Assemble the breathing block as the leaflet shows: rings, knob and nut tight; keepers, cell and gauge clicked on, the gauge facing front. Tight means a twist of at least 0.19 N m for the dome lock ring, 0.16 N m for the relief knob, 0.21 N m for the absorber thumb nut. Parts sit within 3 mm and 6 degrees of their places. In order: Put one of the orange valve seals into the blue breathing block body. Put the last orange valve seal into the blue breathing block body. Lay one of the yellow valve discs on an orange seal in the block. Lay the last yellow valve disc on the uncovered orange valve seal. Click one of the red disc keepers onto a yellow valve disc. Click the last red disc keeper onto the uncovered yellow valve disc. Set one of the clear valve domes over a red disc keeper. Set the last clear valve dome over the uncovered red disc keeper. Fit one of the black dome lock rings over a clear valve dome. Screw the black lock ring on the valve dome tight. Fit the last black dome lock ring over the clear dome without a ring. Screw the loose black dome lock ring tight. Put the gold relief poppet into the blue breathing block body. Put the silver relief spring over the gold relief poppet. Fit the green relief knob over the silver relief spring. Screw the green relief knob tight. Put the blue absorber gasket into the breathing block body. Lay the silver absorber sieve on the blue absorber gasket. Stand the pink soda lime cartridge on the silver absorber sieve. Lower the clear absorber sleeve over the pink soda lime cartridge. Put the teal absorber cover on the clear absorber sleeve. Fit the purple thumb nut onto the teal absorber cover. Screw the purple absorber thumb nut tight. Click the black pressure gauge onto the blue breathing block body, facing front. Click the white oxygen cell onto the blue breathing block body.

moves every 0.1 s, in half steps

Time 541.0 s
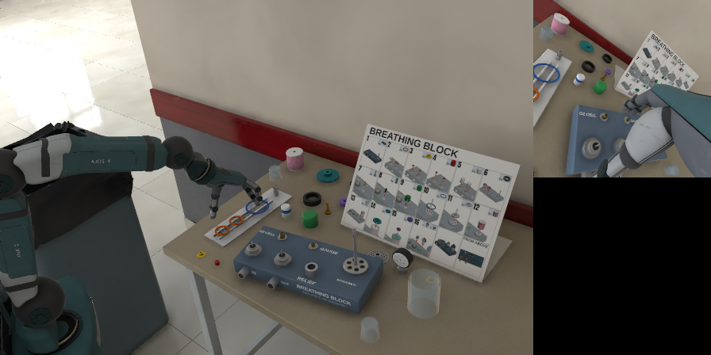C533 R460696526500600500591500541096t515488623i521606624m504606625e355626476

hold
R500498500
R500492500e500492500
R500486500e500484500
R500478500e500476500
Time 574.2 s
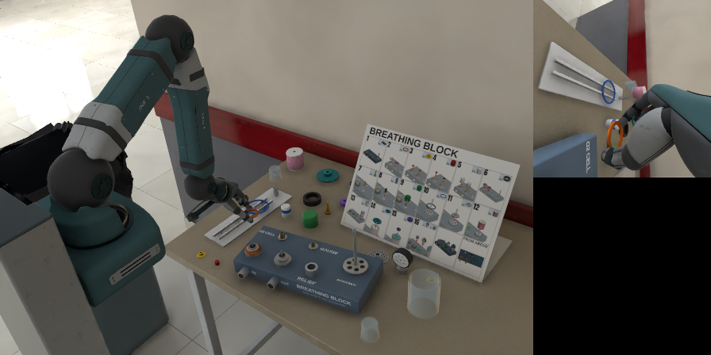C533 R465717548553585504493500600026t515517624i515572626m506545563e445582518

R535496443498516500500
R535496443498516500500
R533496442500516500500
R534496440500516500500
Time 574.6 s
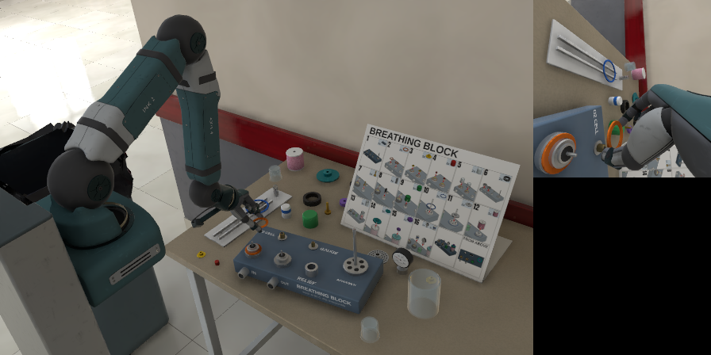C533 R473716534552585497506500600026t515517624i515572626m506545563e452581513

R535496443500518500500
R535496443500518500500
R535496441500518498500
R535504443498516498500
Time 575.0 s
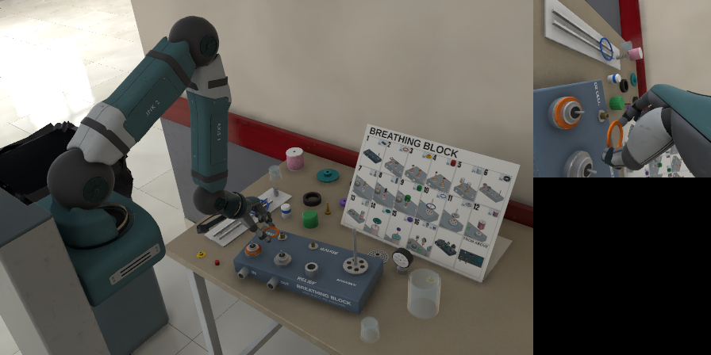C533 R480715522552585490519500598026t515517624i515572626m506545563e459581506

R530516448498516500500
R524528461500514500500
R514540476
R505540491
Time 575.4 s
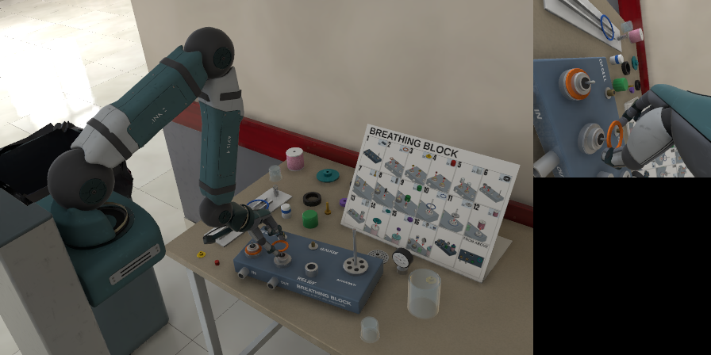C533 R485721514551585486528500596026t515517624i515572626m506545563e466587503

R501532496
R500520498
hold
R500502500
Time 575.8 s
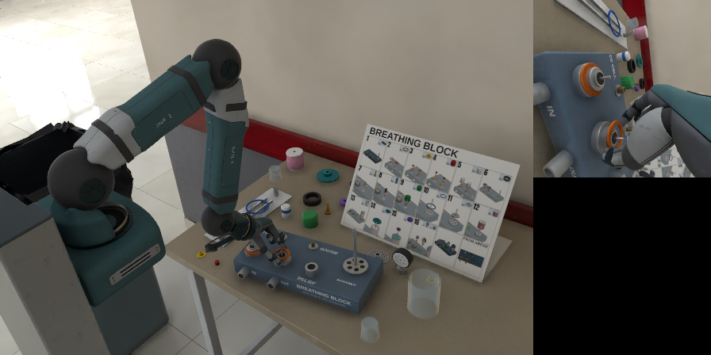C533 R485726513551585485528500596026t515517624i515572626m506545563e468593504

hold
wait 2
R502500498
R503502496500502500500
R500504498
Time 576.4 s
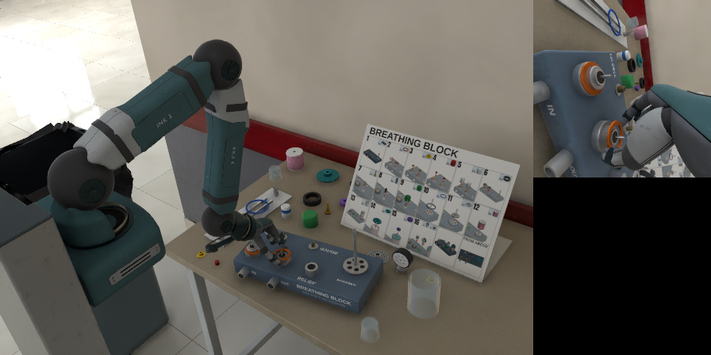C533 R486726513551585485528500596026t515517624i515572626m506545563e468593503

R500506500
R500506500
R500506500
R500506500
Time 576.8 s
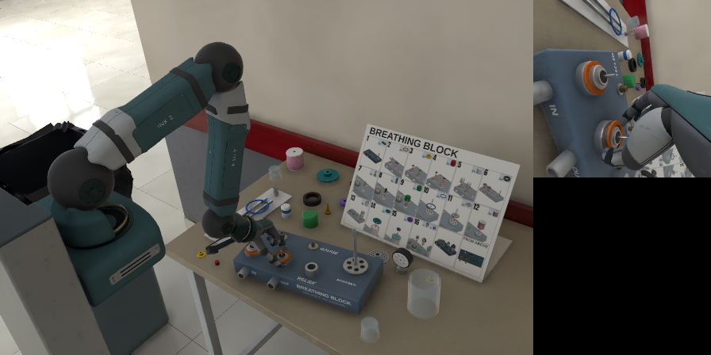C533 R486727513551585485529500596026t515517624i515572626m506545563e468594504

R500506500
R500506500
Rt499508499
R498504500
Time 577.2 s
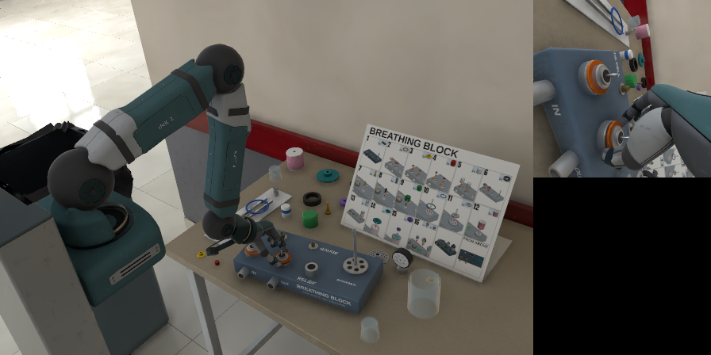C533 R486728513551585485529500596026t514517624i515572626m506545563e469595504

hold
hold
hold
Rt501504499i501496499
Rt501500500i500499500
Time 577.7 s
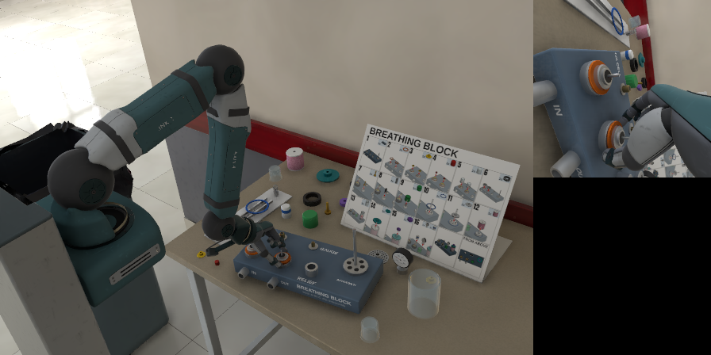C533 R485729513551585485529500596026t513517624i515572626m506545563e469596504

Rt500498500i500502500
Rt500496500i500504500
Rt500490500i500513500m500499503
Rt501491500m500499507
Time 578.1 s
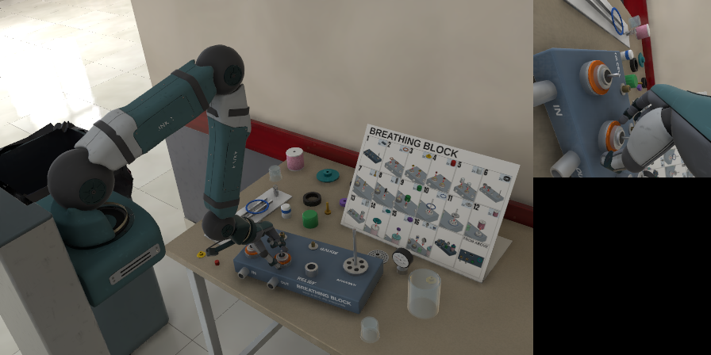C533 R485729513551585485529500596037t514511624i515581626m506544564e469596504

Rt501496500i500507500m500498507
Rm500499507
Rm500500505
hold
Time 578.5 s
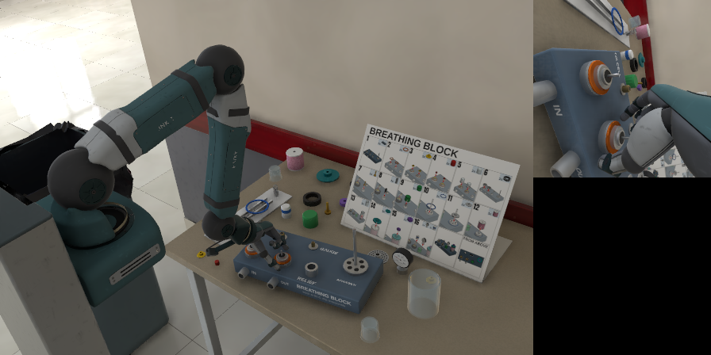C533 R485729513551585485529500596040t515509624i515585626m506543573e469596504

Rm500501502
hold
hold
R500486500
R500472500
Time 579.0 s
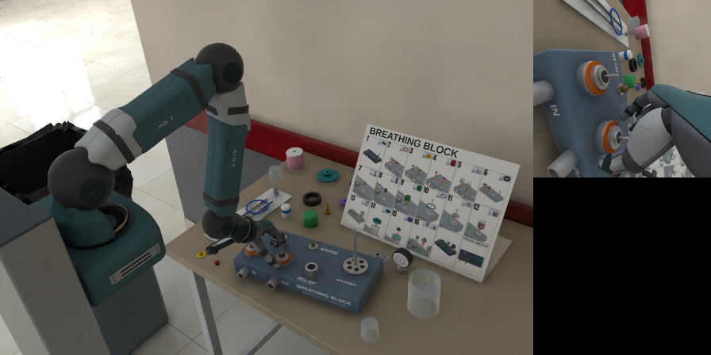C533 R486728513551585485529500596040t515509624i515585626m506544574e468595504

R498456500
R495444503500498500500t500501500
R482446509500496502500t501505500i501496500m500500499
R467456517501494504500t500503500i500497500m500500501
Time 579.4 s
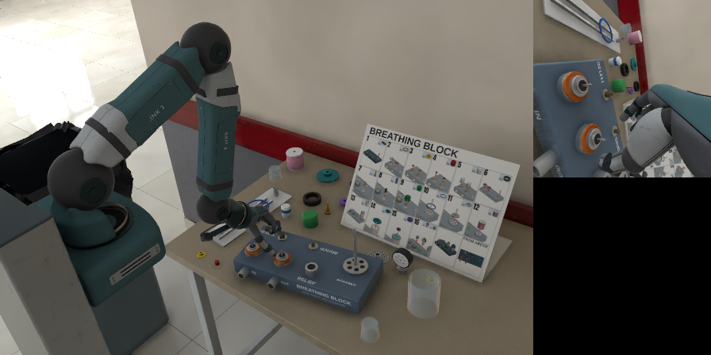C533 R483716514550585486526500596037t515511624i515583626m506544574e464583502

R456472524501492506500t500504500m500499500
R449488529501490508500i500498500m500500501
R445496530501488508500t500503500i500496500m500500499
R442498532503488507500i500497500m500501500
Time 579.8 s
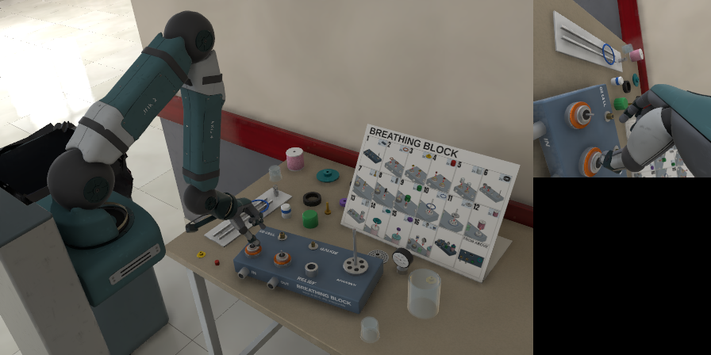C533 R472713520547588490519501598032t515514624i515579626m506544574e456578506

R442500532503488507500t500504500i500496500m500500499
R442500532501488508500t500502500i500499500m500500501
R442502532501488508500t500503500i500495499m500499500
R443504530501488508500i500499500m500500501
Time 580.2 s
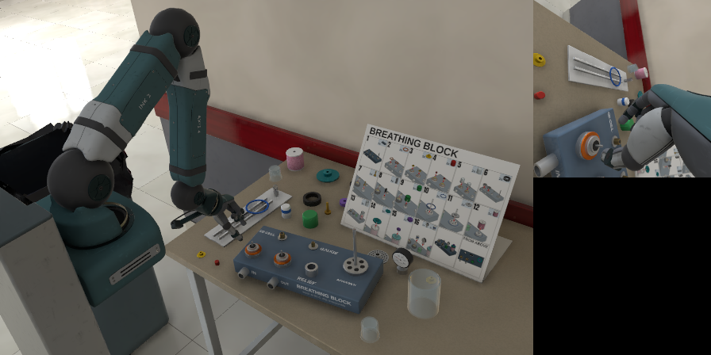C533 R459714526542590495510500599028t515517624i515576625m506543574e448578512

R443508530501488506500t500503500i500496500m500500499
R442512532501486506500t500502500i500499500m500501500
R443518530501488506500t500503500i500496500m500500499
R443520528501488508500t500499500i500499500m500500501
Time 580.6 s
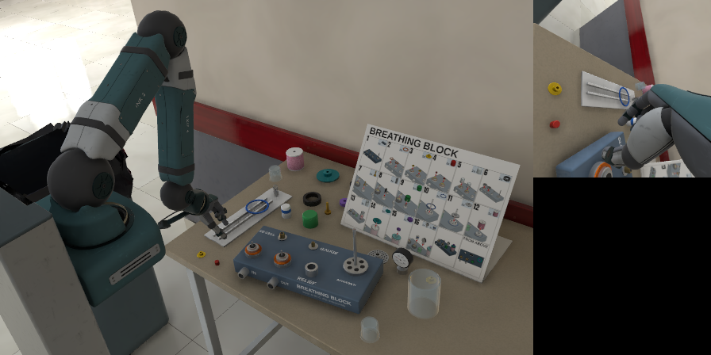C533 R448717532538592500501500600024t515519624i515573625m506544574e440580519

R443522528501488508500t500503500i500496500m500500499
R443524528501488506500t500499500i500499500m500500501
R445528526501488506500t500504499i500496499m500500499
R446530524499488506500t500502500i499500500m500500501
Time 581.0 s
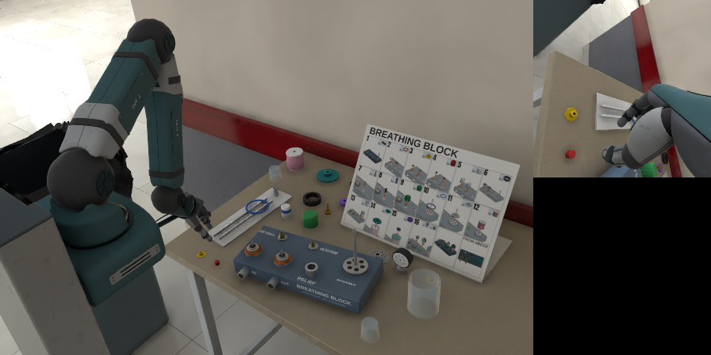C533 R436722538534594503492500600021t515521624i515570625m506544574e432585526

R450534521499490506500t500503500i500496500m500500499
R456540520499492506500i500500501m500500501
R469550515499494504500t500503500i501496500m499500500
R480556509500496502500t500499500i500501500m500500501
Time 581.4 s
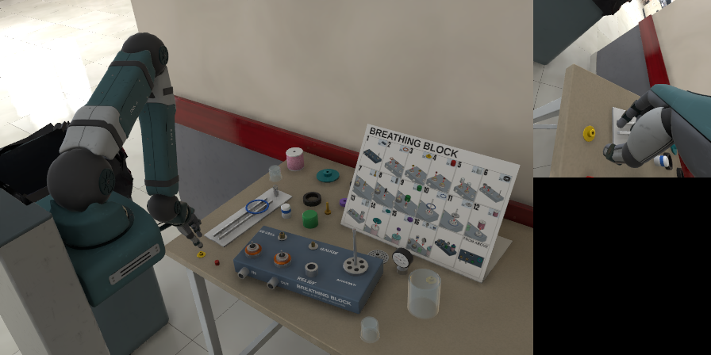C533 R428732541531595504486501599017t515524624i516569626m506543574e426593531

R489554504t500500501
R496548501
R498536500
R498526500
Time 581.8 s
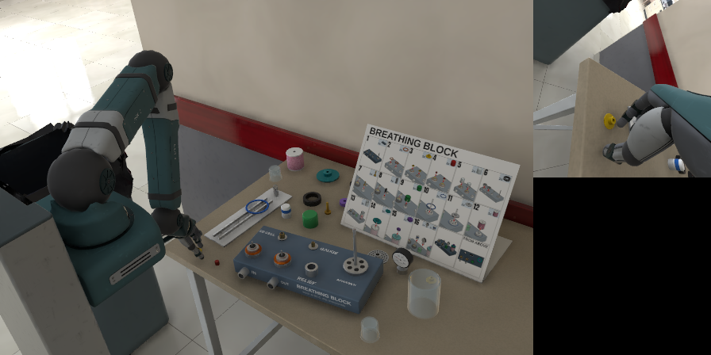C533 R427741541530595504486500599019t515523625i515570626m506543574e425604535

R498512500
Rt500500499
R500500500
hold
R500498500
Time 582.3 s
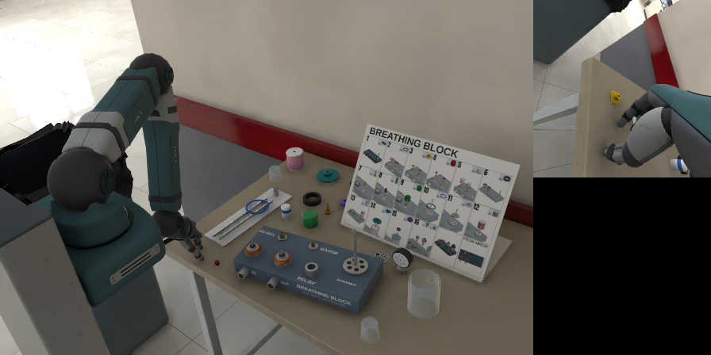C533 R427742541530595504486500599019t515523624i515570626m506543574e425606535

R500490500
R500482500
R500472500
R498466502
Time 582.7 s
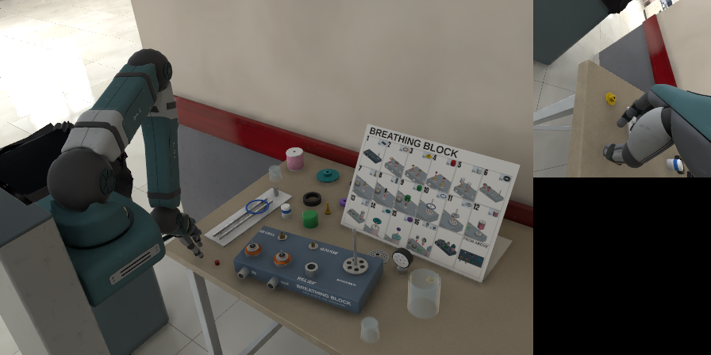C533 R427739541530595504486500599019t515523624i515570626m506543574e425602534

R493466507500496500500
R487470516500494500500
R482480524500492500500
R479490529500492500500
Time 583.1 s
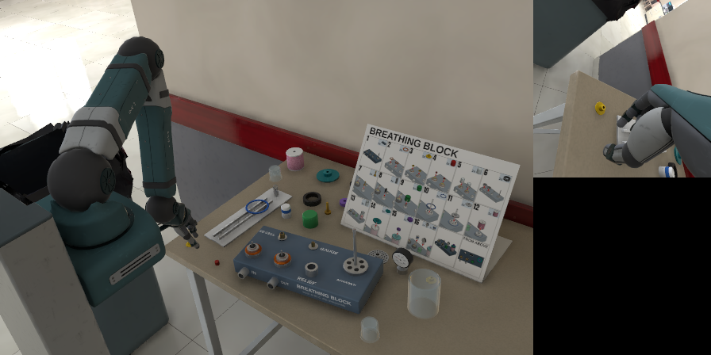C533 R425733544530595505483500599019t515523624i515570626m506543574e422595533

R479496531500492500500
R477500531500492500500
R475504531500492500500
R475508529500492500500
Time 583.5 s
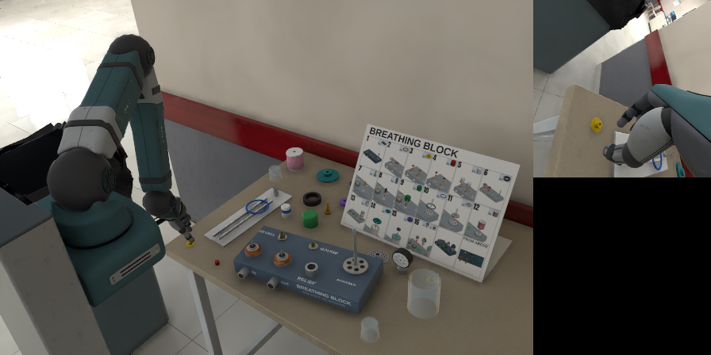C533 R420733551530595507476500597019t515523624i515570626m506543574e417594534

R482516522
R490522513500498500500
R495520505
R498514502
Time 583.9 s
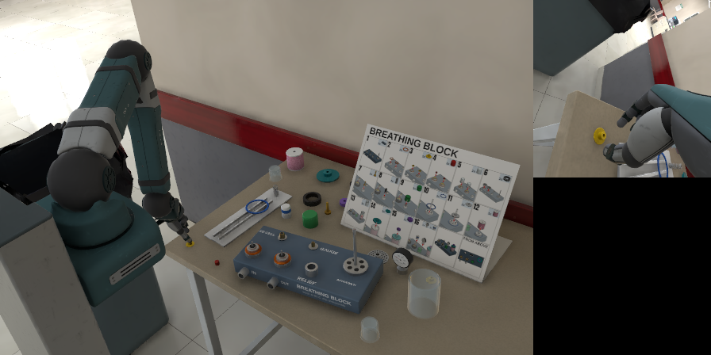C533 R418737554530595508474500596019t515523624i515570626m506543574e415598535

hold
R500502500
R500500500500500500500
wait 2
R500502498
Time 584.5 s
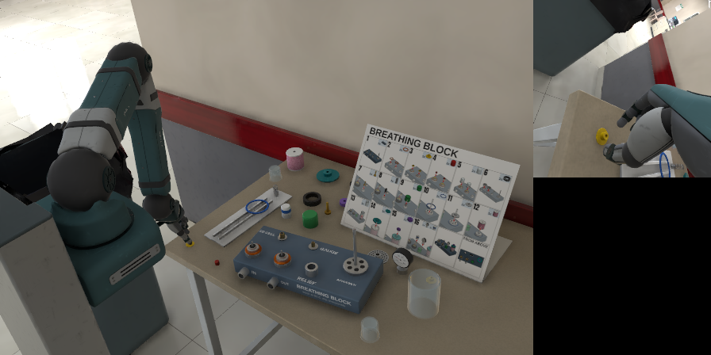C533 R417737554529595508474500596019t515523624i515570626m506543574e415599535

R500506498
R500510500
R498512500
R498512500
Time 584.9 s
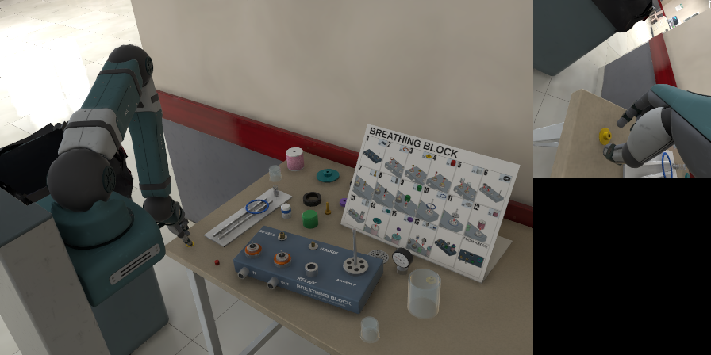C533 R417739554529595508473500596019t515523624i515570626m506543574e414601536

R498512500
R500510500
R500510500
R498508498
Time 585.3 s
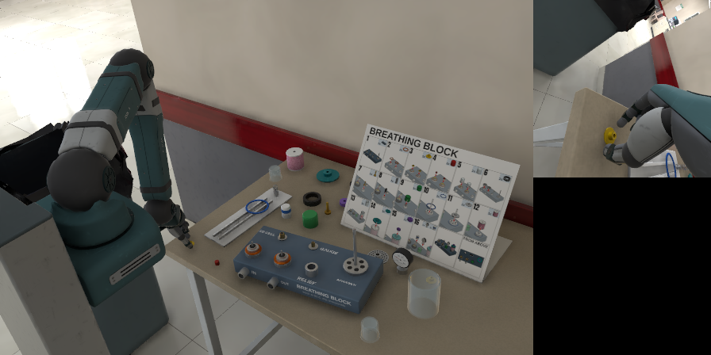C533 R417741554529595508473500596019t515523624i515570626m506543574e414603536

R498504498
R500502500
hold
hold
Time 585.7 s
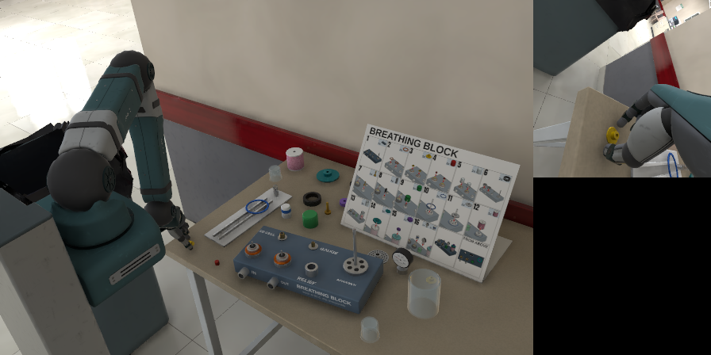C533 R417742554529595508473500596019t515523624i515570626m506543574e414604536

hold
Rt500504500i500495500
hold
Ri500495500
Rt500503500i500494500
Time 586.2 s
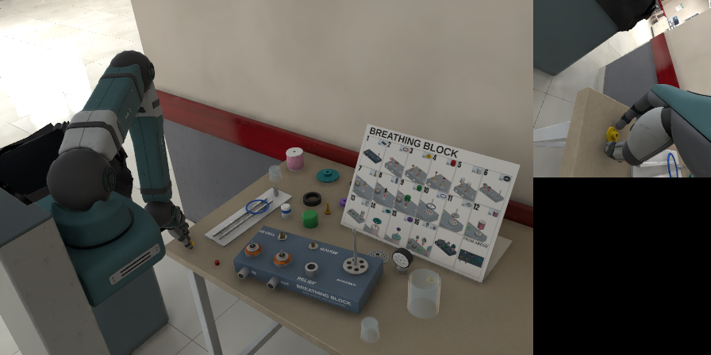C533 R417742554529595508473500596013t515527624i515565626m506543574e414604536

Rt500503500i500494500
Rt499503500i500494500
Rt500504500i501494500
Rt500504500i501494500
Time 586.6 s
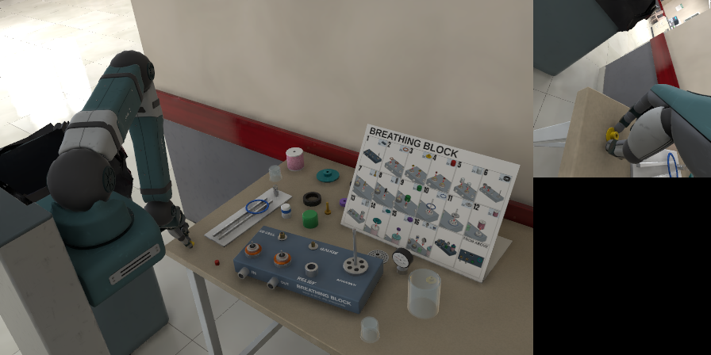C533 R417742554529595508473500596007t515530624i516559626m506543574e414604536

Rt500504500i501494500
Rt500504500i501493499
Rt500501500i500496499
Rt501505499i501494498m500500498
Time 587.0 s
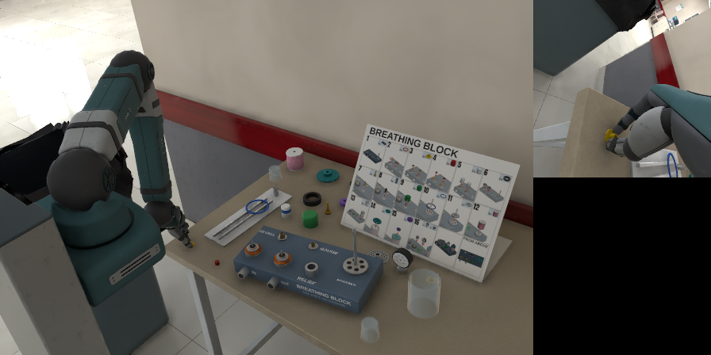C533 R417742554529595508473500596003t515531625i516555626m506543574e414604536

Rt501504498i501495498m500500497
Rt501506499
Rm500500497
Rm500500497
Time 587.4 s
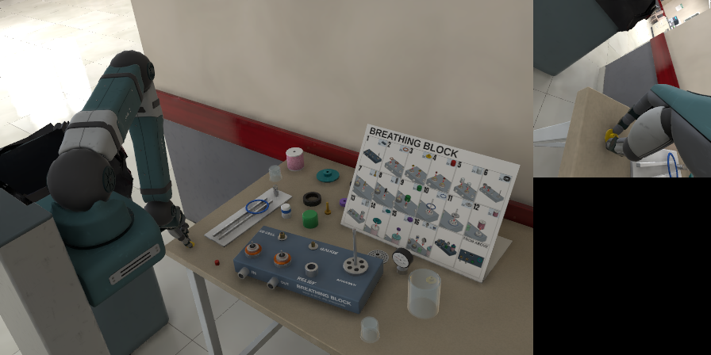C533 R417742554529595508473500596002t515532625i516555626m506544571e414604536

Rt500505499
hold
hold
R500498502
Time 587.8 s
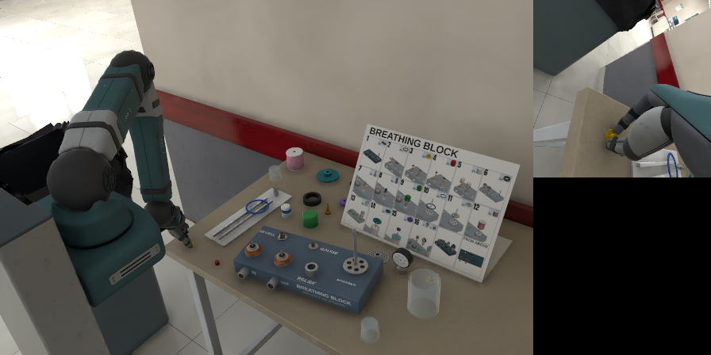C533 R417742554529595508473500596002t515532625i516555626m507544569e414604536

R500494502
R500490500
R500488498
R500482498
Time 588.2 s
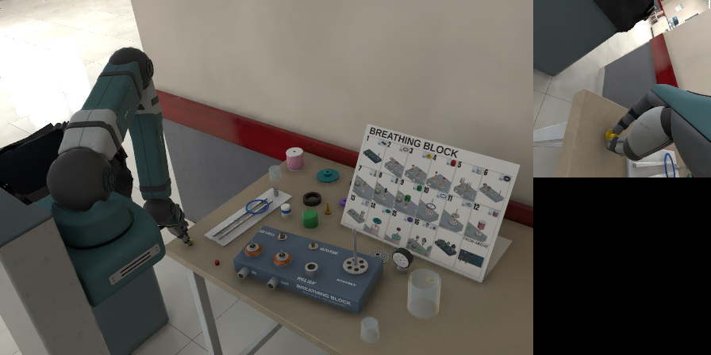C533 R417741554529595508473500596002t515532625i517555626m507544569e414602536

R500474500
R500462500
R500452498
R502446498
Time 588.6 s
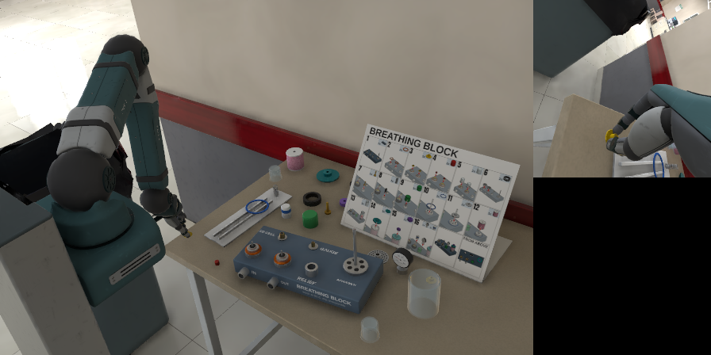C533 R417733554529595508473500596002t515532625i517555626m507544569e414594534

R504446499
R509448495500502500500
R518452491500504500500t502505498m500500499
R529462484500508500500
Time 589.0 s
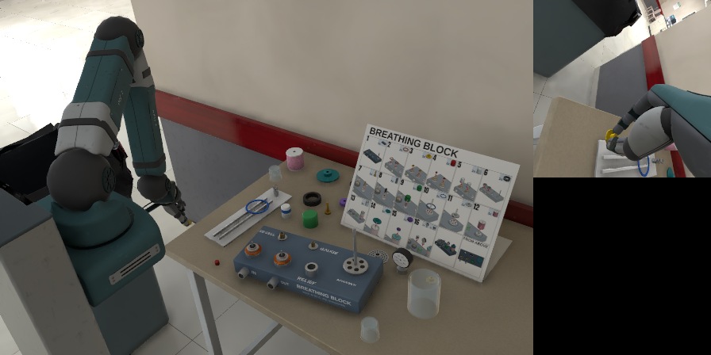C533 R419722553530595508475500597001t515532625i517555626m507544569e415583529

R538474478500512500500
R544484475500514500500
R547492473500514500500
R549494473500514500500
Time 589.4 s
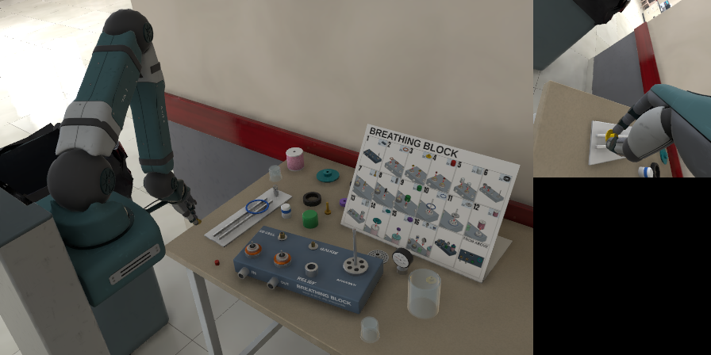C533 R427718548530595505484500599001t516533624i517555626m507544568e422579526

R549494471500516500500
R549496471500516500500
R551496471500516500500
R551496471500516500500
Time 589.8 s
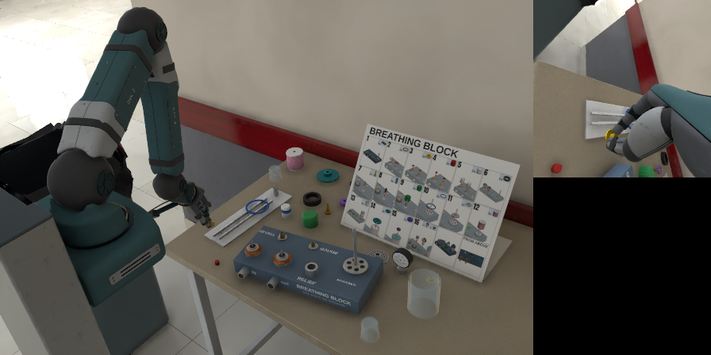C533 R439716542530595501498500600001t516533624i517555626m507544568e430578523

R549496471500516500500
R549496471500516500500
R549496471500516500500
R549496471500516500500
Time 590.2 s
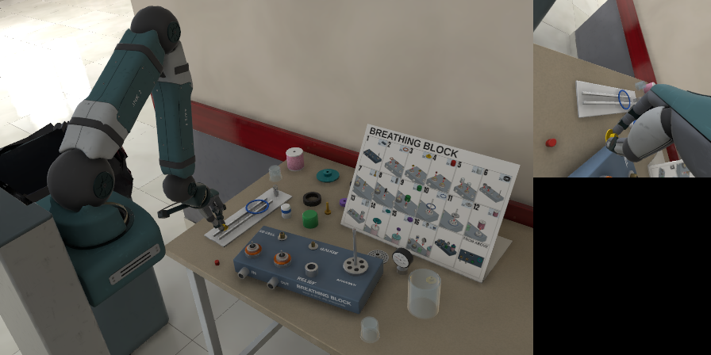C533 R447716537530595498508500600001t516533624i517555626m507544568e438577519

R547496469500516500500
R547498469500516500500
R549498471500516500500
R549498471500516500500
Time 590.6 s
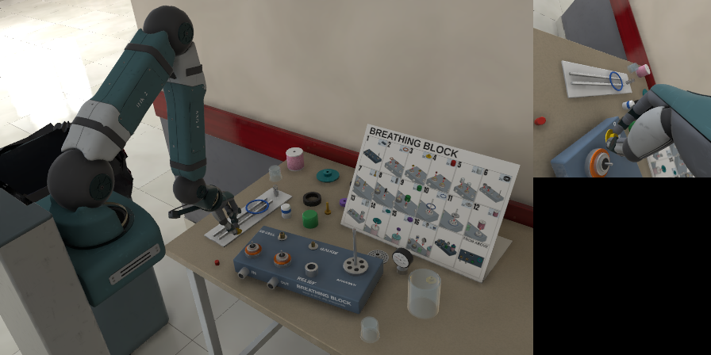C533 R457715531530595494521500598001t516533624i517555626m507544568e445576514

R547500471500516500500
R540506474500514500500
R534512479500510500500
R520516489
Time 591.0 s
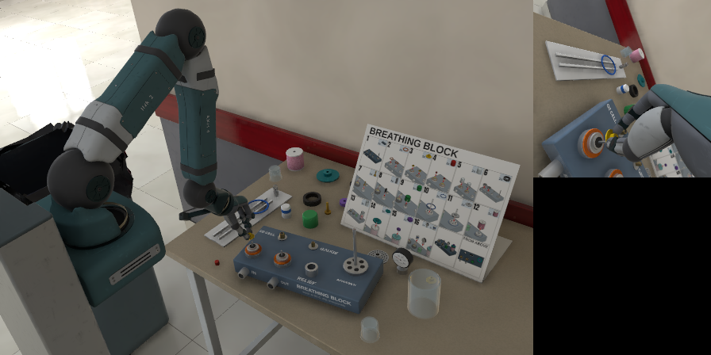C533 R466717525529595491531500595001t516533624i517555626m507544568e452578510

R509516495500502500500
R502510498
hold
hold
hold
